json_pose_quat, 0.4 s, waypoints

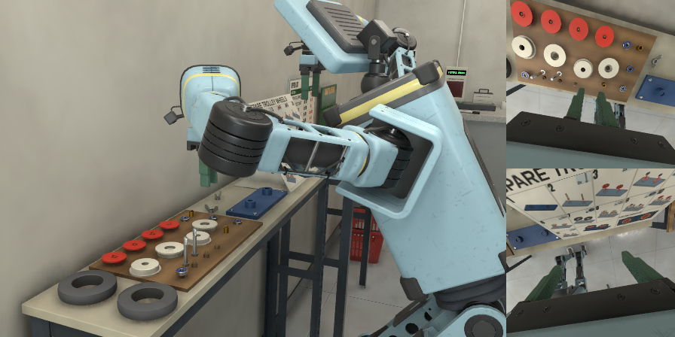R 365 -300 285, 0 0 -100, 0 -100 0, 110. L 428 272 139, 0 0 -100, 0 -100 0, 24. Base. Camera -41 1190 421, 36 -90 -24, -93 -38 2
{"right": {"position": [0.365, -0.300, 0.285], "rotation": [0.001, -1.000, 0.000, 0.000], "gripper": 0.110}, "left": {"position": [0.428, 0.272, 0.139], "rotation": [0.002, 1.000, 0.000, -0.001], "gripper": 0.024}, "base": [0.000, 0.000, 0.000]}

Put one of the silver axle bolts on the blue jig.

{"right": {"rotation": [0.000, -1.000, 0.000, 0.000]}, "left": {"position": [0.411, 0.368, 0.080], "rotation": [0.002, 1.000, 0.008, -0.001]}}
